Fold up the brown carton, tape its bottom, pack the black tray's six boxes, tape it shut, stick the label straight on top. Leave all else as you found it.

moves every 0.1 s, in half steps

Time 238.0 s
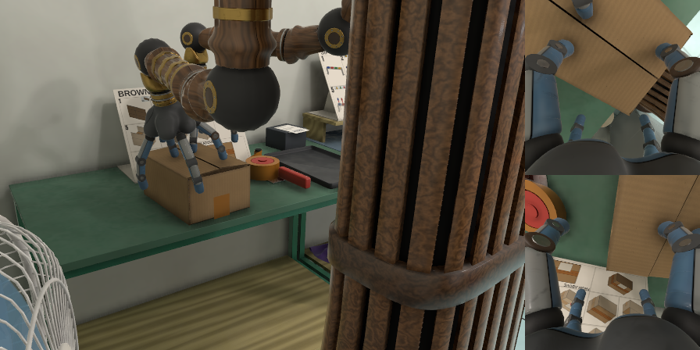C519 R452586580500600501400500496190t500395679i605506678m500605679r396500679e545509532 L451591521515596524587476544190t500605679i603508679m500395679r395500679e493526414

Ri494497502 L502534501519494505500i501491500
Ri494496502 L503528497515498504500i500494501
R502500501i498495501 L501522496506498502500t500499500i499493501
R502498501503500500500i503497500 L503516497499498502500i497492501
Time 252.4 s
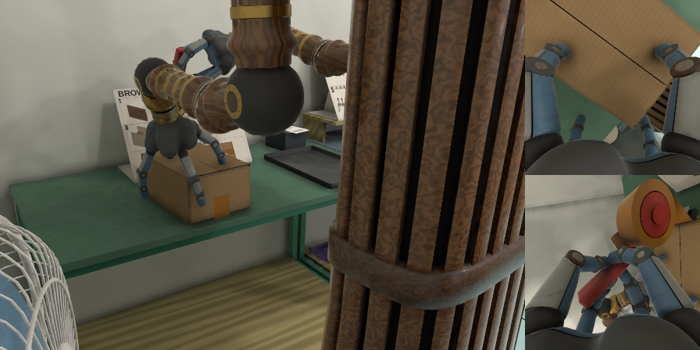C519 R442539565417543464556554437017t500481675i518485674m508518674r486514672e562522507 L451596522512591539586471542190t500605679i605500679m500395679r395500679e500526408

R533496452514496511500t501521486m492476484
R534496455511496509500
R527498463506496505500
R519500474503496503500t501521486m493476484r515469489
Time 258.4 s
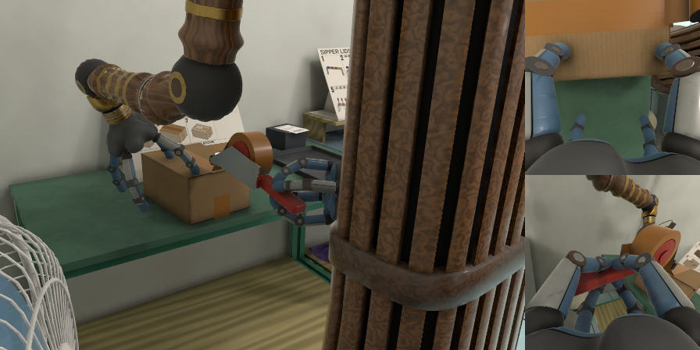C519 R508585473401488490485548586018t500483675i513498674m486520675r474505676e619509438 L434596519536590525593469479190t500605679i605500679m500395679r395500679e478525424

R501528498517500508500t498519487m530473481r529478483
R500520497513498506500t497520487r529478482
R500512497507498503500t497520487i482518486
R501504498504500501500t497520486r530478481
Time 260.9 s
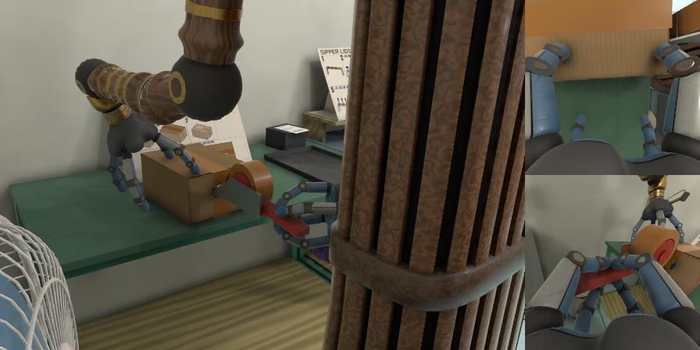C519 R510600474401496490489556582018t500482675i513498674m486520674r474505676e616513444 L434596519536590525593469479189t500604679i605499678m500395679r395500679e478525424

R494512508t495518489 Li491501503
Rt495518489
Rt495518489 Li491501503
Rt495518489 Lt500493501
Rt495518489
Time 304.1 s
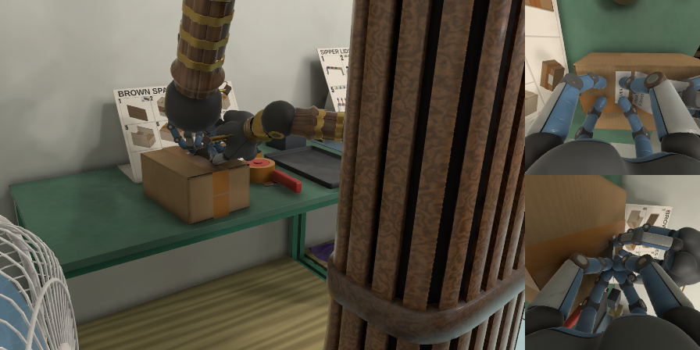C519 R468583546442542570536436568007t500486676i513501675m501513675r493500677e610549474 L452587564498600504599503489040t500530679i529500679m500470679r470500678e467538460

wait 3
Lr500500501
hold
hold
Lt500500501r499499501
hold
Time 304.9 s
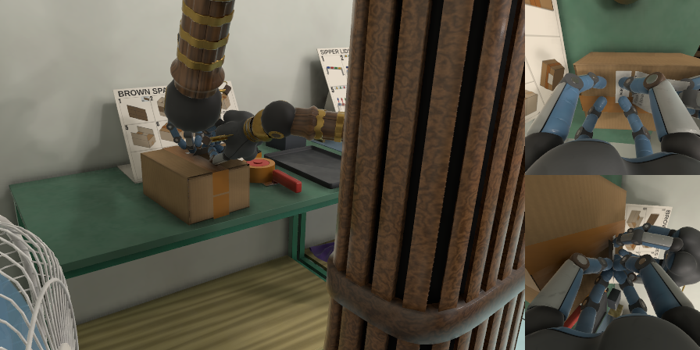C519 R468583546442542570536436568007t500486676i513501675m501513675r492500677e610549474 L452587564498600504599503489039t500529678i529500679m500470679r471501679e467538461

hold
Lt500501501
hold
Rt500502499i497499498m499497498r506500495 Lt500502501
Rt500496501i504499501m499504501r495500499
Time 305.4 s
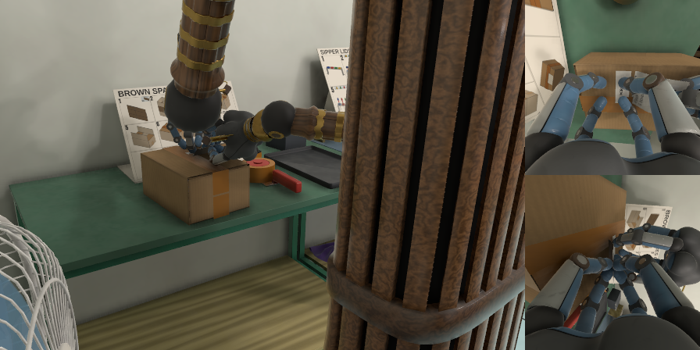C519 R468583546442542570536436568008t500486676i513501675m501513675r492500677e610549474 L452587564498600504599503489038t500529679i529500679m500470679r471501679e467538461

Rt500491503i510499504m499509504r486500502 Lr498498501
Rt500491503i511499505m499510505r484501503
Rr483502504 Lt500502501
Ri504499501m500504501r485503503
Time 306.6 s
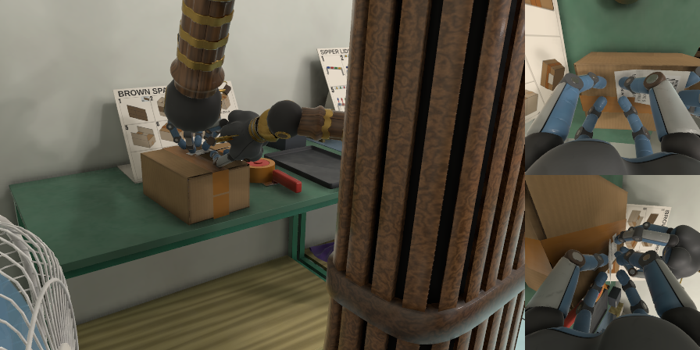C519 R472582541442542570536436568028t500476679i524500679m500524679r470502680e614548472 L452587564498600504599503489039t500529678i529500679m500470679r471500679e467538461

R530490470498500499500r505499499e529490495
R535486479497500497500r506498498
R550478499492500494500
R566470523486500489500r503499499 Lt500504502
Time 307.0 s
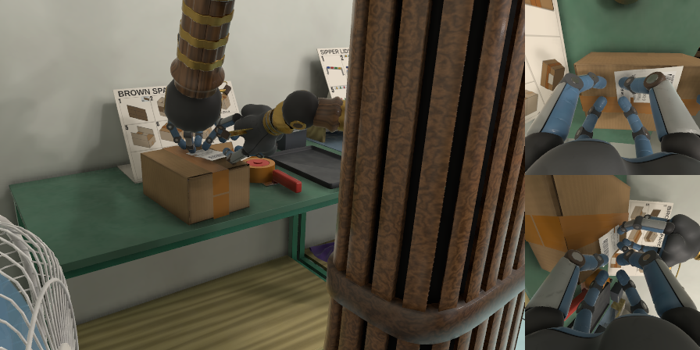C519 R482578539444548568533438571028t500476679i524500679m500524679r475500679e622545470 L452587564498600504599503489039t500529678i529500679m500470679r471500678e467538461

R576472546482500488500 Lr497497502
R579478564482502488500e535488508
R579486577483502489500e529492515 Lr497498502
R577494586485500490500e521494515
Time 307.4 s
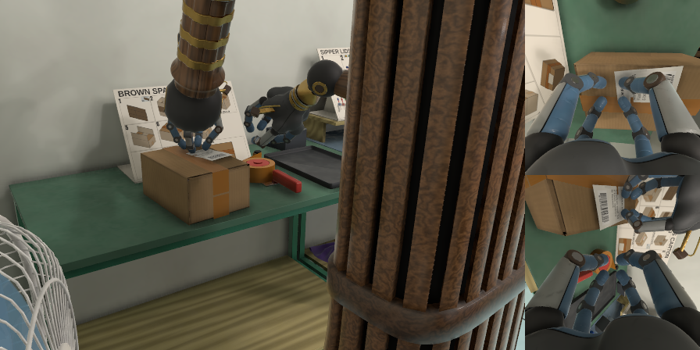C519 R500575554448561560528446579028t500476679i524500679m500524679r476500679e630542470 L452587564497600504599503489039t500529678i529500679m500470679r471500679e467538461

R578498588488500490500e515496517
R578500588488500490500e506500521 Lt500504502
R578500588486502489500e498504524 Lr496498502
R578498588486502489500e490506528
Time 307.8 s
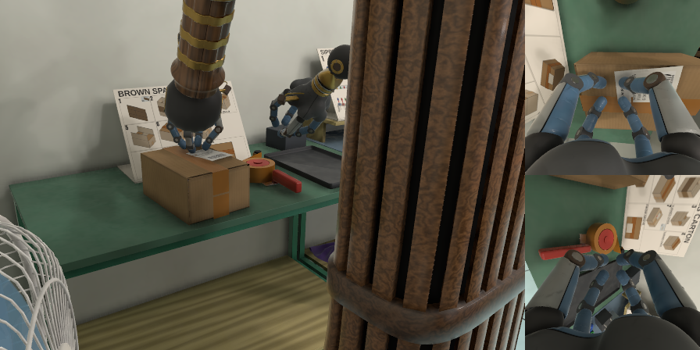C519 R517575574454571553524452585028t500476679i524500679m500524679r476500679e633542475 L452587564497600504599503489039t500529679i529500679m500470679r471500679e467538461

R576498590486500491500e482510529
R576498590486500491500e470516530 Lt500505502
R576500587486502489500e458522536
R576498587486502489500e445524540
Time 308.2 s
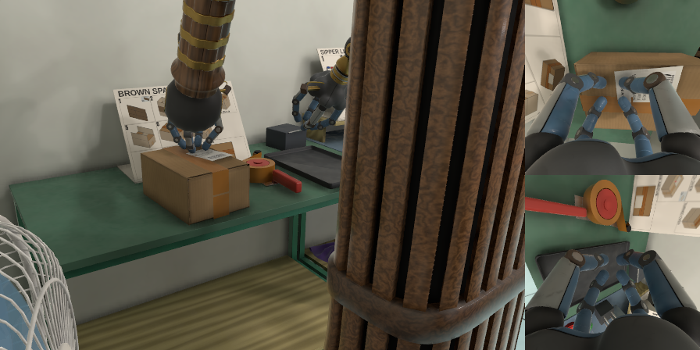C519 R535576594459579544521461590028t500476679i524500679m500524679r476500679e627544482 L452587564497600504599503489039t500529679i529500679m500470679r471500679e467538461

R576498587488502490500
R573498585488502490500
R557500567490502490500
R537500543495502493500
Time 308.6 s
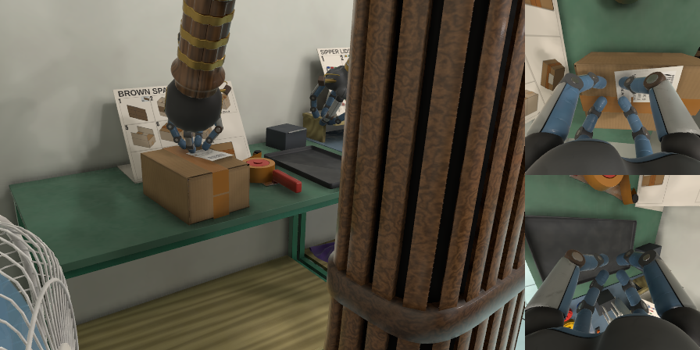C519 R549576610463585537519467593028t500476679i524500679m500524679r476500679e609550491 L452587564497600504599503489039t500529679i529500679m500470679r471500679e467538460

R519500521498502496500
hold
hold
hold
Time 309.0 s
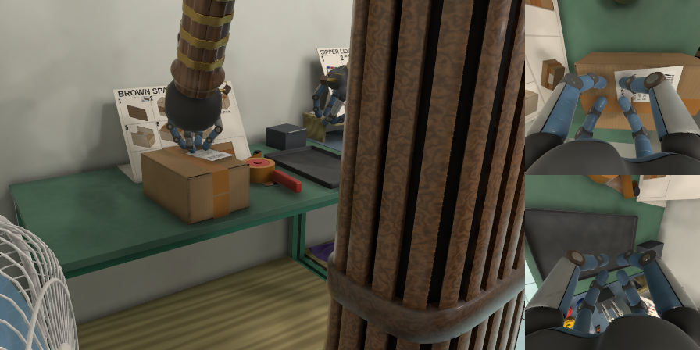C519 R551576613464586537519468593028t500476679i524500679m500524679r476500679e604551493 L452587564497600504599503489039t500530679i529500679m500470679r471500679e467538460

Lr495498502
hold
R497498497
Lt500505503
R498498496
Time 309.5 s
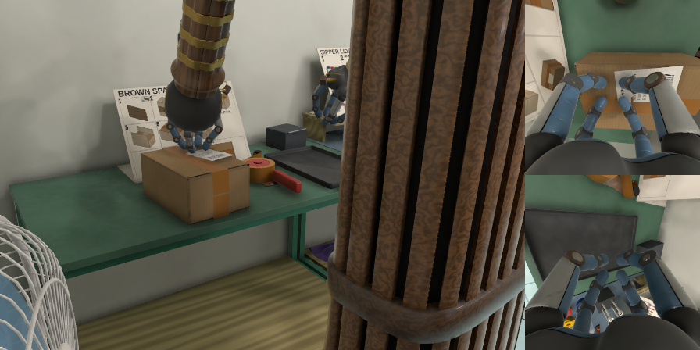C519 R551576613465586537519468593028t500476679i524500679m500524679r476500679e604551493 L452587564497600504599503489039t500530679i529500679m500470679r470500679e467538460

hold
hold
L500508497500502500500
L501508498500504500500t500506502r496500502
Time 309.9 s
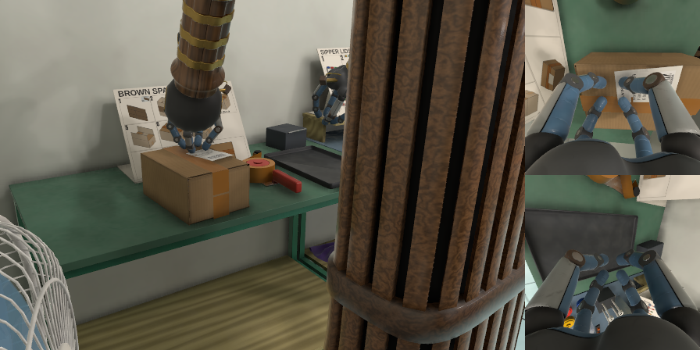C519 R551576612465586537519468593028t500476679i524500679m500524679r476500679e604551493 L452587564498600504599503489039t500529679i529500679m500470679r470499679e467538461

L503508497502506501500
L503508497502508501500r497500502
L503508497502510501500
L504508495502510501500
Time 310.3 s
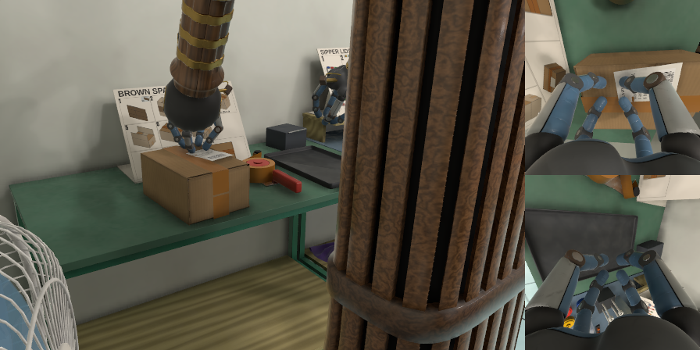C519 R551576612465586537519468593028t500476679i524500679m500524679r476500679e604551493 L452587565498600504598503483041t500531679i529500679m500470679r469500679e467538461

L504510495502508501500r498499501
L504510495500508500500t500504501
L501510496500508500500r499499501
L501508496502506501500t500504501
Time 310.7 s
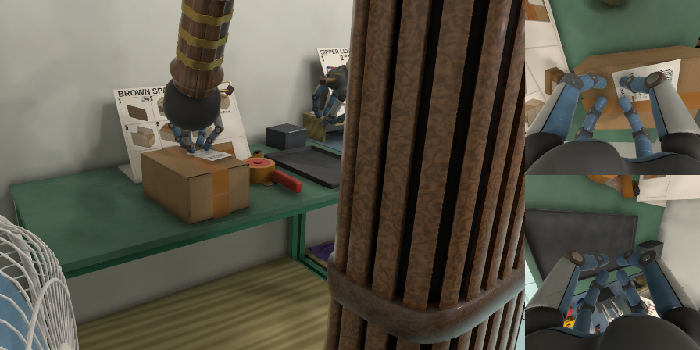C519 R551576612465586537519468593028t500476679i524500679m500524679r476500679e604551492 L452587565498600504597503477041t500531679i529500679m500470679r469500679e467538461

Lt500503501
hold
Lt500502501r500499501
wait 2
L501504496t500501501r500498500
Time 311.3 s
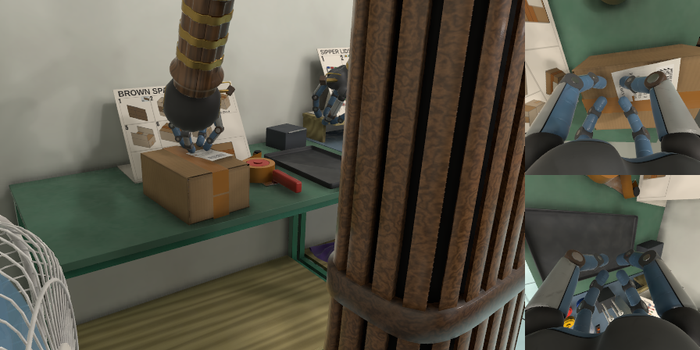C519 R551576612465586537519468593028t500476679i524500679m500524679r476500679e604551492 L452587565498600504597503476041t500531679i529500679m500470679r470500679e467538461

L501496496501498498500
L499488494503490500500
L499480492502484501500t500499500r501500500
L501480493500484500500t500498499r501501499
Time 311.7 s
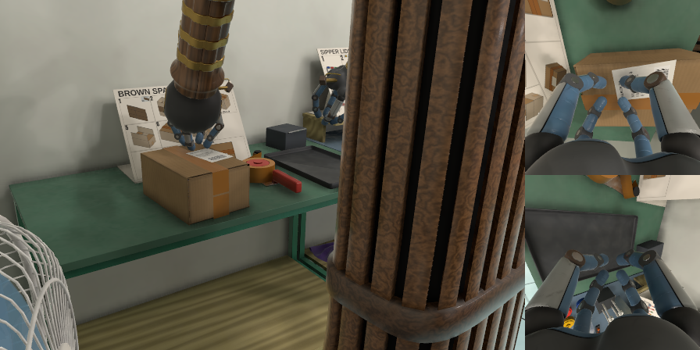C519 R551576613465586537519468593028t500476679i524500679m500524679r476500679e604551492 L452584564497600504599503484042t500532680i529500679m500470679r470499679e467538460

L499484494500486500500
L499492494
L500498497500498500500
hold
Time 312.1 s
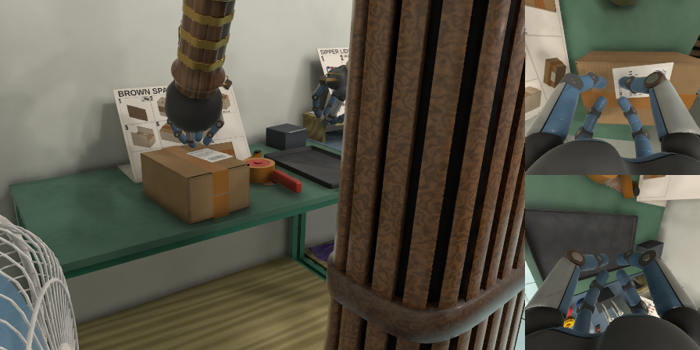C519 R551576613465586537519468593028t500476679i524500679m500524679r476500679e604551492 L452583564497600504599503489040t500530679i529500679m500470679r471499678e468538460

L500498497
hold
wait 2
L498498496
hold
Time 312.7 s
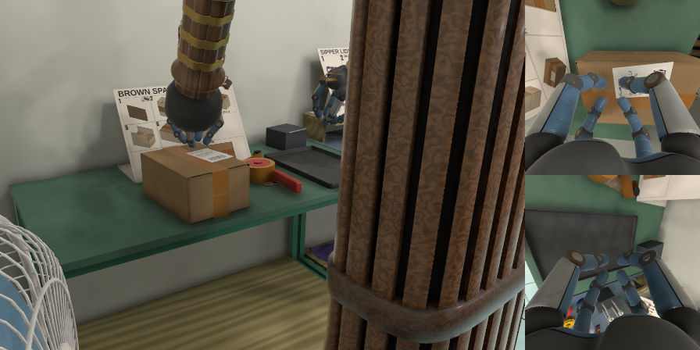C519 R551576613465586537519468593028t500476679i524500679m500524679r476500679e604551492 L452583563497600504599503489040t500530679i529500679m500470679r471499678e468538460

hold
hold
L500508500
L502516501
L502518501
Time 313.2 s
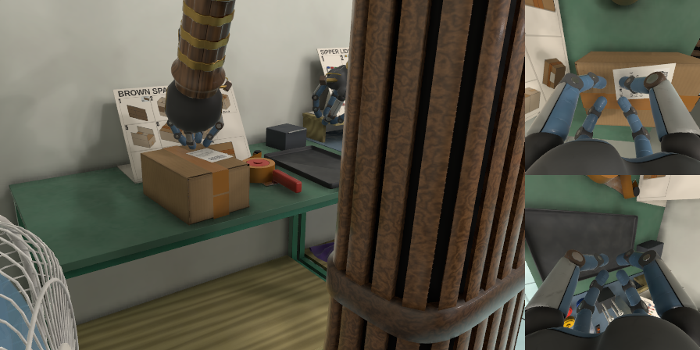C519 R551576613465586537519468593028t500476679i524500679m500524679r476500679e604551492 L452585564497600504599503489040t500530679i529500679m500470679r471499678e468538460

L500516500502500501500
L501510498
L501504496
L498504496500502500500
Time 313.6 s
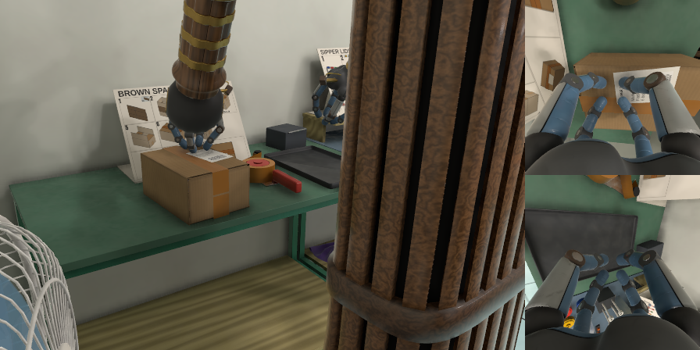C519 R551576612465586537519468593028t500476679i524500679m500524679r476500679e604551492 L452587564497600504599504489039t500529678i529500679m500470679r471499678e468539460

R500498497 L498504496500506500500
L497504495500508500500
L496504492499508502500
L496504492499508502500e491500498
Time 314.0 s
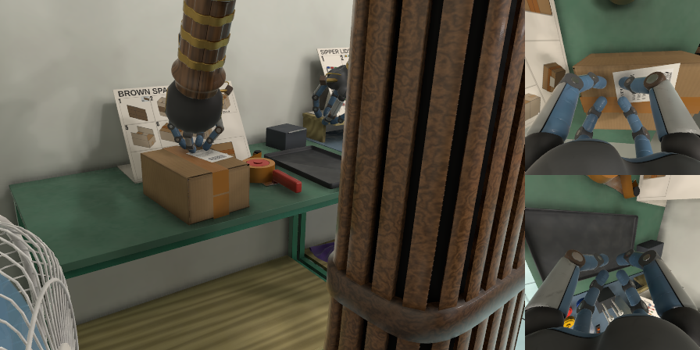C519 R551576613465586537519468593028t500476679i524500679m500524679r476500679e604551492 L452587564497600504599503484039t500529678i529500679m500470679r471500678e468539460

Re498502506 L498502493500508500500t500501501e490500497
L498502493500508500500
L498502493502508501500
L497502495500506503500
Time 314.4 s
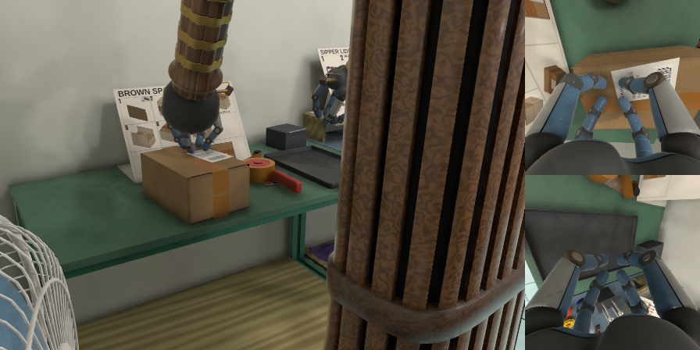C519 R551576613465586537519468593028t500476679i524500679m500524679r476500679e605551493 L452587564498600505598503478039t500529678i529500679m500470679r471500678e466539459

L498504496499504502500
L499504494t500502501
hold
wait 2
L501494493
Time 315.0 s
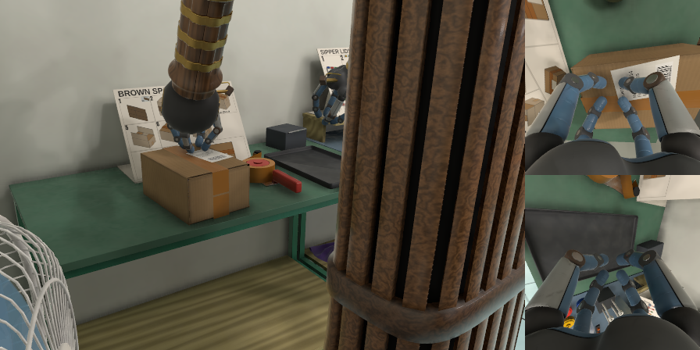C519 R551576613465586537519468593028t500476679i524500679m500524679r476500679e605551493 L452587564497600504597503477039t500529679i529500679m500470679r471500678e466539459

L507484488500496500500
L523484475498484499500
L537492463495472496500t500499500
L541498459495470496500
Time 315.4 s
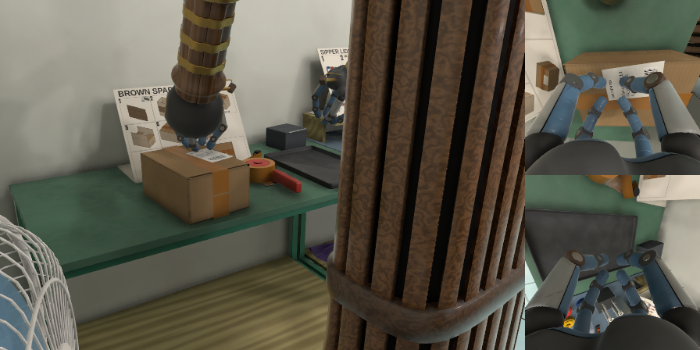C519 R551576613465586537519468593028t500476679i524500679m500524679r476500679e605551493 L456585559499600503599502488041t500531679i529500679m500470679r471500678e469541457

L535504464495474496500t500499499
L520514478497484497500
L508522491
hold
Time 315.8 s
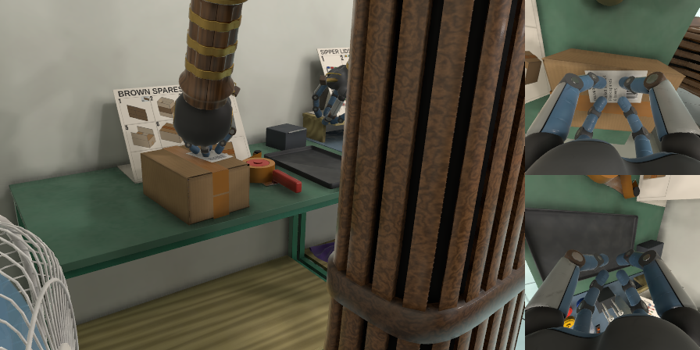C519 R551576612465586537519468593028t500476679i524500679m500524679r476500679e605551493 L462587554500600501600500501039t500529678i529500679m500470679r471500678e473543453

hold
L503494493
L511486486t500500501i501500501r499501501
L519490479i501500500
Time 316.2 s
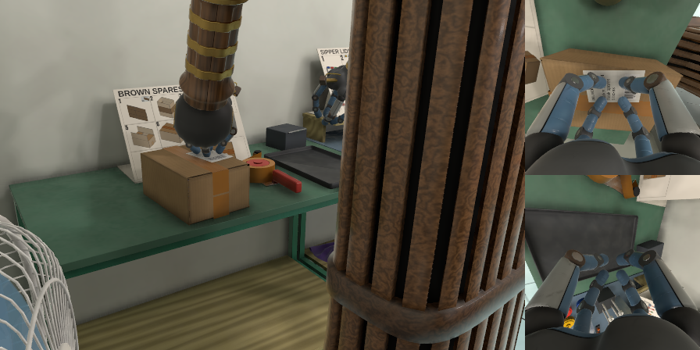C519 R551576613465586537519468593028t500476679i524500679m500524679r476500679e605551493 L463586553500600501600500501040t500530679i529500679m500470679r471500678e473543452

L522500476
L515512481
L505516491r501500500
hold
